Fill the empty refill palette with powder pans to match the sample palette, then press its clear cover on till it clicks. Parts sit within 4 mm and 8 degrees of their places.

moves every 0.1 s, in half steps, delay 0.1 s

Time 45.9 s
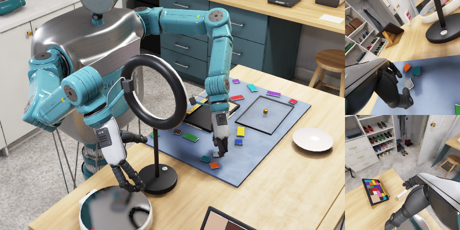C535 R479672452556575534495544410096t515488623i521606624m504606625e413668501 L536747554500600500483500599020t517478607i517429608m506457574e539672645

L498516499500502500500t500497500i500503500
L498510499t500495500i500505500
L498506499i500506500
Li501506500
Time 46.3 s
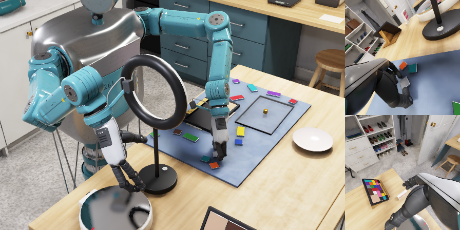C535 R479672452556575534495544410096t515488623i521606624m504606625e413668501 L535751554500600500485500599016t517475607i517432608m506457574e539674644

Lt500498500i501506500
Lt500502500i500501499
Lt500500499i500502498m500500499
Lt500498499i500503498m500500497
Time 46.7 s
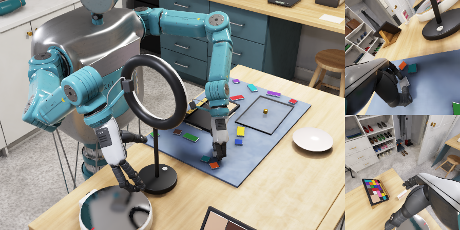C535 R479672452556575534495544410096t515488623i521606624m504606625e413668501 L535751554500600500485500599013t517475607i518436608m506457574e539674644

L502496501t500498499
L501486502t500496499i501505499m500500497
L500470515500508500500t500496498i501506498m500500497
L499454539501524504500t500495498i501507497m500500497
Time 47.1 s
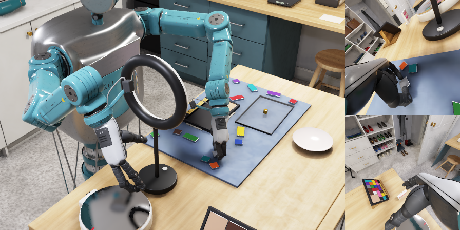C535 R479672452556575534495544410096t515488623i521606624m504606625e413668501 L535750554500600500485500599013t517474607i518436608m507457571e539674645

L500454571500536506500t500495498i501508497m500500497
L502466597500544506500
L504484614500548508500m500500497
L504496618502550509500
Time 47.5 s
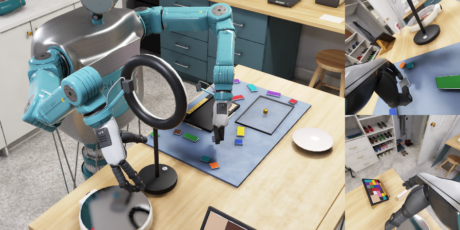C535 R479672452556575534495544410096t515488623i521606624m504606625e413668501 L535742567497600500508500600012t518473607i517436608m507457568e543671659

L508502615503550509500e500530590
L509506609504548507500m500499497e495524572
L509514595504546507500e494524555
L506526579504544507500e495524530
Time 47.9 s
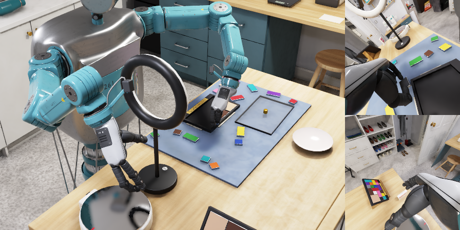C535 R479672452556575534495544410096t515488623i521606624m504606625e413668501 L537742594492600504545500589013t518473608i517436609m507456564e543679682

L503528553505532506500
L501518525503516503500
L500508506
hold
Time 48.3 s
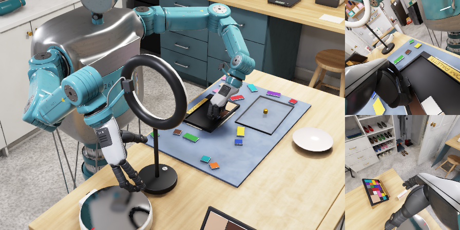C535 R479672452556575534495544410096t515488623i521606624m504606625e413668501 L537746603490599507561501579013t518473608i517436609m507456563e543682684

hold
hold
L502508501503498503500
L502516501
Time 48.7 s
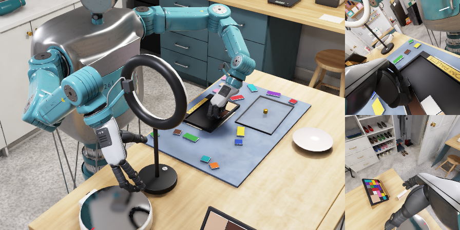C535 R479672452556575534495544410096t515488623i521606624m504606625e413668501 L537746603490599507561500579013t518473608i517436609m507456563e543682683

L502516501503498503500
L504510501
L507506504
L510504507t499496498i501506497
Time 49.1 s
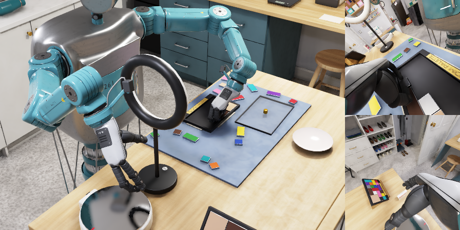C535 R479672452556575534495544410096t515488623i521606624m504606625e413668501 L538749604488599509560500580013t518473608i517436609m507456563e543683682

L508502507t500499499i501502499
Lt500501500i500499500
Lt500502500i500499500
L500502500t499503501i499498500
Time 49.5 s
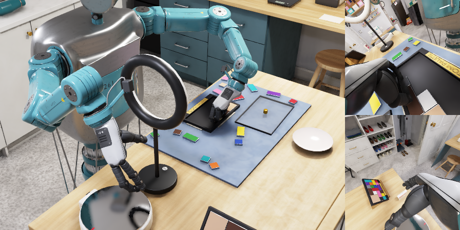C535 R479672452556575534495544410096t515488623i521606624m504606625e413668501 L539749605488599509560500580013t518474607i518435609m507456563e543683683

L500502500t499504501i499497500
hold
Lt500504501
L500496500
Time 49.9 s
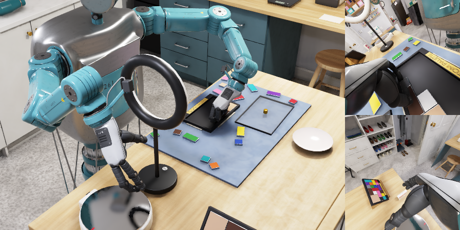C535 R479672452556575534495544410096t515488623i521606624m504606625e413668501 L539749605488599509560500580017t517476607i517432609m507456563e543683683

L499486502
L499474489498500499500t499504499i499496499m500501503
L493464467497496497500t500500499i500496499m500500506
L487468438497494497500m500500506
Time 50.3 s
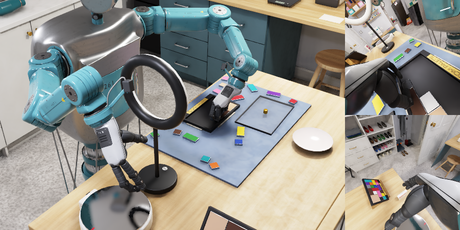C535 R479671452556575534495544410096t515488623i521606624m504606625e413668501 L539745602489599508559500581022t517480607i517429608m507456566e543682682

L480484415497492495500m500500506e507486435
L476494399495492494500m500500505e504488422
L473496394494492492500m500500504e500492416
L472494391494490492500m500500503e495494413
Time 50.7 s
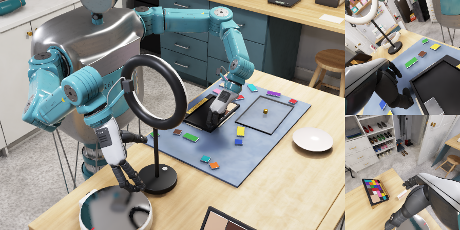C535 R479672452556576534495544410096t515488623i521606624m504606625e413668501 L534742582492600505555500584021t517478607i517428608m507456573e544680666

L472494391496490493500e488494407
L472498391495492494500e481496409
L473502394493492494500
L475512407496490493500
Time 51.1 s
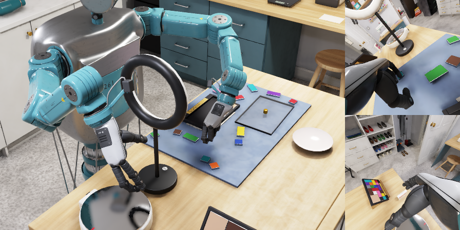C535 R479672452556576534495544410096t515488623i521606624m504606625e413668501 L528742559496600502550500587021t517478607i517428608m507456574e540679647

L478522427496492493500
L485524452495494494500
L494516477
L499508496
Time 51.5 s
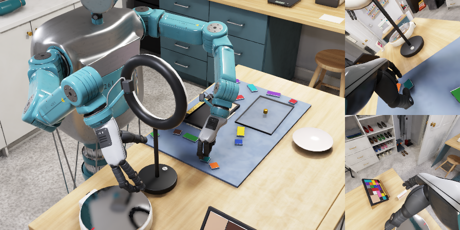C535 R479672452556575534495544410096t515488623i521606624m504606625e413668501 L525745548500600500546500589021t517478607i517428608m507456574e536681638

L500502500
hold
L500500500
hold
L500502500
L501510498
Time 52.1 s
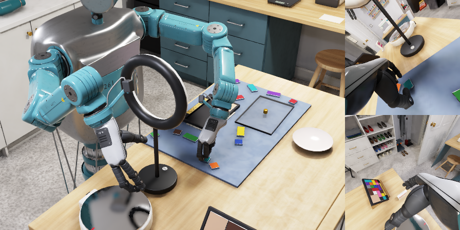C535 R479672452556575534495544410096t515488623i521606624m504606625e413668501 L525746548500600500546500589021t517478607i517428608m507456574e536681637

L499520498
L498522499
L498520499t500497500i500503500
L498512499t500495500i500505500e499500496
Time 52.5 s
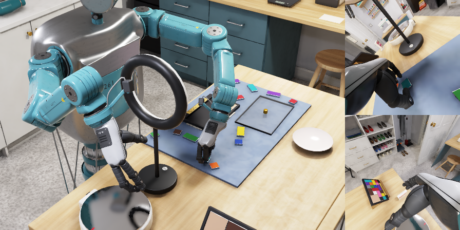C535 R479672452556575534495544410096t515488623i521606624m504606625e413668501 L525750548500600500546500589021t517478607i517428608m507456574e536684637

L500506500i500505500
L500502500i501505500
Lt500498499i501505500
Li501505500
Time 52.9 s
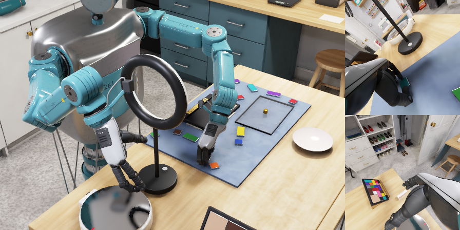C535 R479672452556575534495544410096t515488623i521606624m504606625e413668501 L525751547500600500546500589013t517474607i517434608m507456574e536684636

Lt500500499i500501500
Li500502499
L500496500t500497499i500504498m500500497
L500488500t500495498i501505497
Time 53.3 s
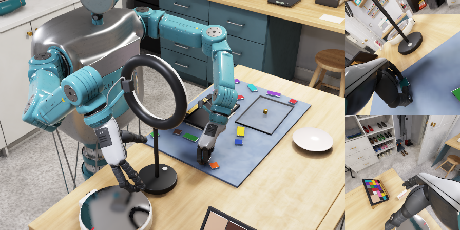C535 R479672452556575534495544410096t515488623i521606624m504606625e413668501 L525751547500600500546500589013t517474606i518436608m507456574e536684636

L504470514m500500497
L508452542500502500500t500494498i501507497m500500497
L513452575500506500500i501508497m500500497
L518472601500508500500m500500497e532472597
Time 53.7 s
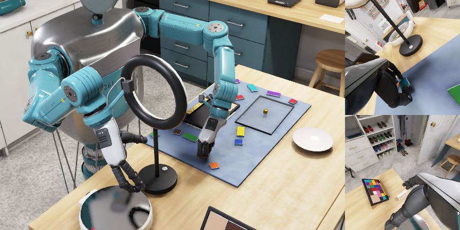C535 R479672452556575534495544410096t515488623i521606624m504606625e413668501 L526744553500600499547500588012t518473607i518435608m507456570e540678645

L520490616502506501500e527482606
L518496620502506501500m500500497e519492612
L518500620500508500500e510498614
L520498623500508500500e501500615
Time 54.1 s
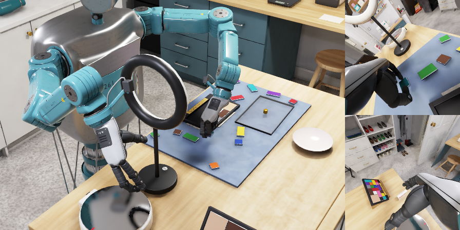C535 R479672452556575534495544410096t515488623i521606624m504606625e413668501 L530741577501600499551500586012t518473607i517435608m507456567e544676669

L521500627502506501500m500500497e492504619
L521502627502506501500e482508618
L519502627502508501500e472508615
L519500627502508501500t500494497m500499499e463506610
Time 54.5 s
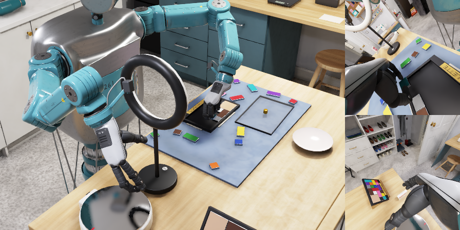C535 R479672452556575534495544410096t515488623i521606624m504606625e413668501 L533741600501600499554500584012t518473607i517436608m507456564e542676688

L519502625502508501500e457508602
L518504622502508501500e451508594
L513514610501506502500e452508577
L511524589502506501500
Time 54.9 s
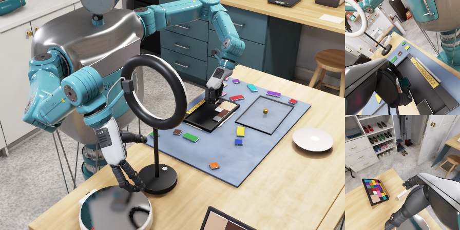C535 R479672452556575534495544410096t515488623i521606624m504606625e413669501 L538741629502600499559500581013t518473607i517436608m507455563e530678714

L508528557502506501500
L506518523
L501508502
hold
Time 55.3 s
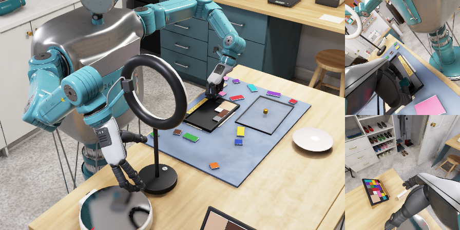C535 R479672452556575534495544410096t515488623i521606624m504606625e413669501 L539746638501600499562500579013t518473607i517436608m507455563e528679718

hold
hold
hold
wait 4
L498506499496498493500
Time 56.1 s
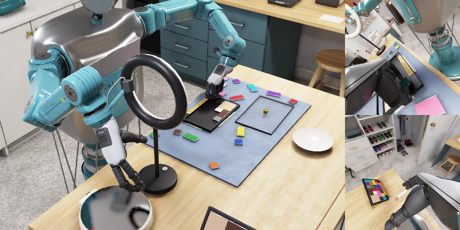C535 R479672452556575534495544410096t515488623i521606624m504606625e413668501 L539746638501600499562500579013t518473607i517435608m507455563e528679718

L498512501491498487500
L496512507
L499506510498500499500
L503506505507500511500
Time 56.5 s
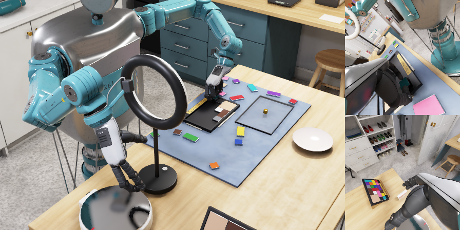C535 R479671452556575534495544410096t515488623i521606624m504606625e413668501 L539748639507600495561500579013t518473607i517435608m507455563e525680720

L506506502515500521500t499496498i501506498
L502506499514500517500t500499499i501502499
L500504500t500501500i500499500
Lt500502500
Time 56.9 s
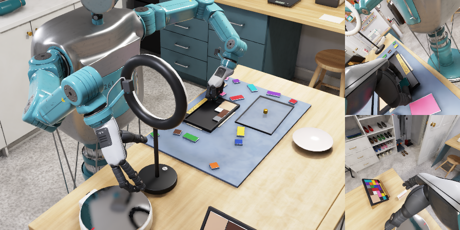C535 R479672452556575534495544410096t515488623i521606624m504606625e413669501 L539749640496600503561500579013t518473607i518435608m507455563e529680716

Lt500503500i499498500
Li499496500m500501503
Lt500500499m500501507
Li500498499m500502508
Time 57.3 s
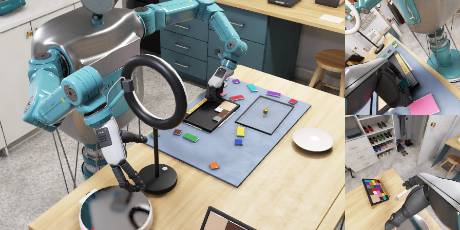C535 R479672452556575534495544410096t515488623i521606624m504606625e413668501 L539749640497600503561499579017t518476607i517432608m507456564e529680716

L500494500m500501507
L502486501m500500505
L513468519503506497500t499505500i500495500
L533450550507514490500t498510502i498489502
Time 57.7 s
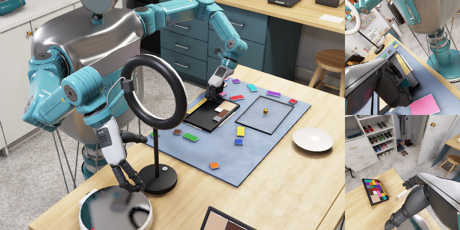C535 R479672452556575534495544410096t515488623i521606624m504606625e413669501 L539747640497600504561499579016t518475606i517431607m507457573e528679717

L547454574509520484500t497514509i498485510
L546480585512524481500t498515515i498483518
L536502567511520484500t501513515i500488514
L517508534t501509509
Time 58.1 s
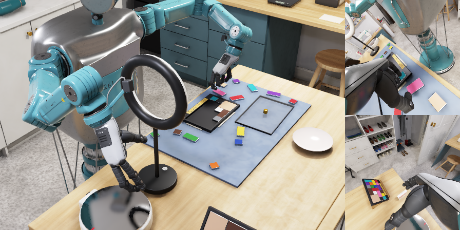C535 R479671452556575534495544410096t515488623i521606624m504606625e413668501 L547740653508599509570488571038t515488615i515415619m507457574e525679721

Lt502504503i501499501
L500502500t500500501
Lt499501500i500499500
hold
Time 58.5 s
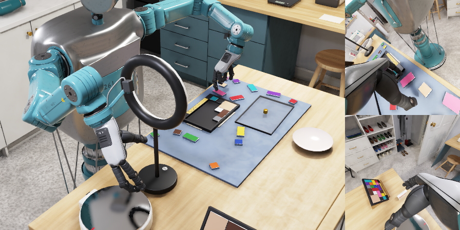C535 R479672452556575534495544410096t515488623i521606624m504606625e413669501 L550741658511599511573484567049t517497624i516409625m507457574e524679722

hold
L500514500
L498526499
L499526502
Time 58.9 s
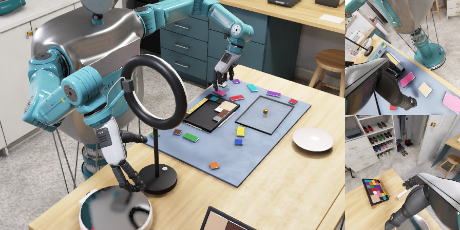C535 R479672452556575534495544410096t515488623i521606624m504606625e413668501 L550743658511599511572484567050t515498624i515408625m507457574e524679722

L499518502
L505510504
L512504510
L515500513
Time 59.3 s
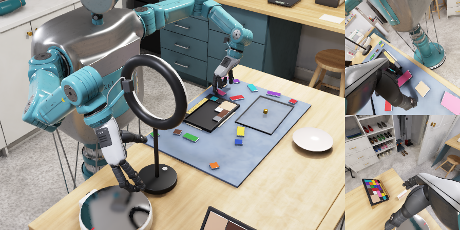C535 R479672452556575534495544410096t515488623i521606624m504606625e413668501 L550746658511599511572484567051t515498624i515408625m507457574e524680722

L515498513
L514500515
L514498515
L508488509
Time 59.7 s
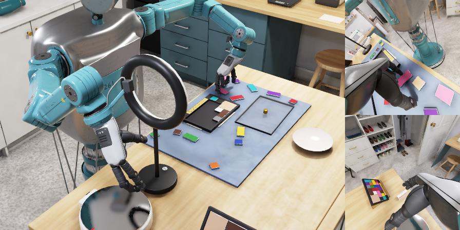C535 R479672452556575534495544410096t515488623i521606624m504606625e413668501 L553746661511599511572484567051t515498624i515408625m507457574e524680722

L500478500498500499500t500499500i500504497
L491480487492500506500t500494495i500510488
L483488480487500515500t500488486i500513483
L483508480487500517500t501488484i501510486
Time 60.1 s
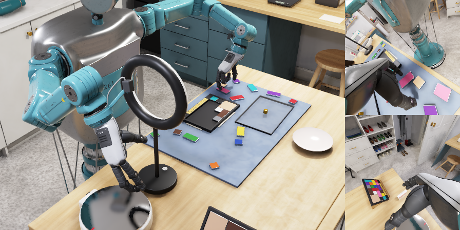C535 R479672452556575534495544410096t515488623i521606624m504606625e413668501 L553742660508599507573489568042t516494622i516417618m507457574e524679722

L486526485488500513500t500491487i501509493
L492524493491500508500i500503498
L496512499t500497498i500504500
Lt501495499
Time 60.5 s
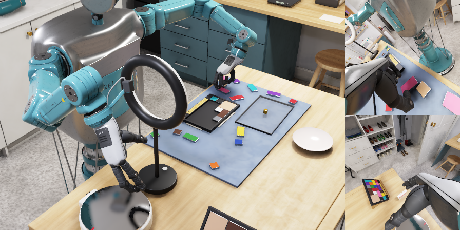C535 R479672452556575534495544410096t515488623i521606624m504606625e413669501 L550746658500600500573500568026t516483607i516426608m507457574e524680721

L500502500t500498499i500502499
Lt500499500i500501500
Lt500501500i500501500
Lt500499500i500503500m500500499
L500506500t501500500i500501500m500500501
